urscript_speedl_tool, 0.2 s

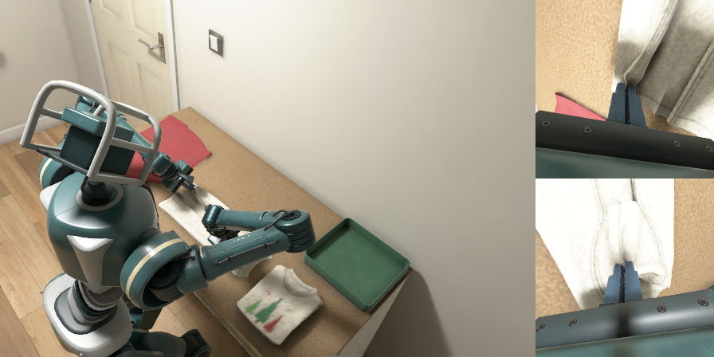R -18 1064 831, 29 91 29, 62 -41 67, 4. L -203 1068 1096, 38 84 38, -57 54 -62, 3. Base. Camera 1097, 6 67 74, 100 -9 0

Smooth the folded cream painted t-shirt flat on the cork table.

speedl(in_tool([0.000, 0.000, 0.000, 0.00, 0.00, 0.00]), a=5) # right
rq_move(241) # right
speedl(in_tool([0.002, -0.001, 0.003, 0.04, 0.01, -0.01]), a=5) # left
rq_move(254) # left
set_base([0.000, 0.000, 0.00])
